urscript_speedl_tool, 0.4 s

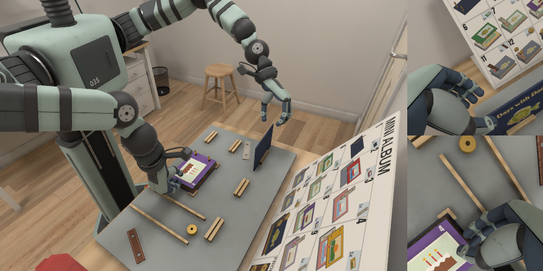R -104 471 401, 40 66 64, -36 75 -55, 9, tips 13 27 104, 17 49 105, 3 48 106, -11 49 101. L 166 402 544, -24 91 -35, -82 0 57, 30, tips 12 -18 105, 18 -60 106, 3 -61 106, -10 -61 102. Base. Camera 534, -5 63 77, 100 8 0

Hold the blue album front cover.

speedl(in_tool([0.067, -0.054, -0.118, 0.79, -0.53, -0.20]), a=5) # right
rq_move(160) # right
set_thumb([0.000, -0.020, 0.000]) # right
set_index([0.000, 0.020, 0.000]) # right
set_middle([0.000, 0.025, 0.000]) # right
set_ring([0.000, 0.022, 0.001]) # right
speedl(in_tool([0.002, 0.000, 0.000, 0.00, 0.00, 0.00]), a=5) # left
rq_move(160) # left
set_thumb([0.000, 0.000, 0.000]) # left
set_index([0.000, 0.000, 0.000]) # left
set_middle([0.000, 0.000, 0.000]) # left
set_ring([0.000, 0.000, 0.000]) # left
set_base([0.000, 0.000, 0.000])
